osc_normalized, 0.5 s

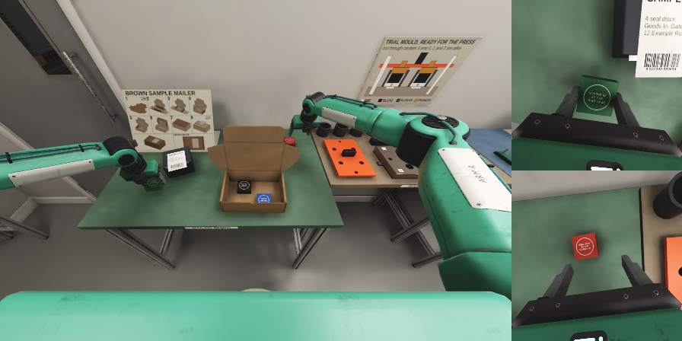R 845 -218 98, 37 5 -93, 11 -99 -1, 85. L 556 410 68, 20 4 -98, 19 -98 0, 58. Base. Head 0 48. Camera 135 1 612, 67 0 -75, 0 -100 0

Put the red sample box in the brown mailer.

[0.264, 0.190, -0.049, 0.002, -0.002, 0.016, -0.55, 0.000, 0.004, -0.002, 0.000, 0.000, 0.000, 0.05, 0.000, 0.000, 0.000, 0.000, 0.000]
